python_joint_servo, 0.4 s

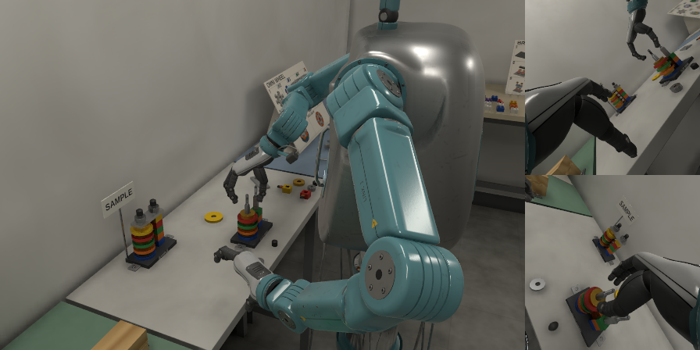R joints 61 26 -95 126 17 -86 80, 348 -17 131, 1 0 -100, 94 35 1, 48, tips 15 16 124, 21 78 126, 4 79 125. L joints -43 58 -17 117 48 26 -18, 274 250 81, 55 -33 -77, -66 39 -64, 96, tips 15 12 123, 21 -106 124, 4 -106 125. Torso joints 389. Base. Camera -36 970 710, 30 -85 -44, -94 -33 0
right.servo_j([1.059, 0.446, -1.653, 2.194, 0.301, -1.506, 1.402])
right.gripper.move(0.048)
right.move_thumb(0.015, 0.016, 0.124)
right.move_index(0.021, 0.078, 0.126)
right.move_middle(0.004, 0.079, 0.125)
left.servo_j([-0.742, 1.019, -0.299, 2.033, 0.843, 0.462, -0.312])
left.gripper.move(0.096)
left.move_thumb(0.015, 0.012, 0.123)
left.move_index(0.021, -0.106, 0.124)
left.move_middle(0.004, -0.106, 0.125)
torso.move(0.389)
base.move(0.000, 0.000, 0.000)

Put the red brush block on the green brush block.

right.servo_j([0.891, 0.449, -1.502, 2.168, 0.249, -1.519, 1.253])
right.move_index(0.021, 0.079, 0.125)
left.servo_j([-0.581, 0.967, -0.470, 1.858, 0.757, 0.513, -0.232])
torso.move(0.429)
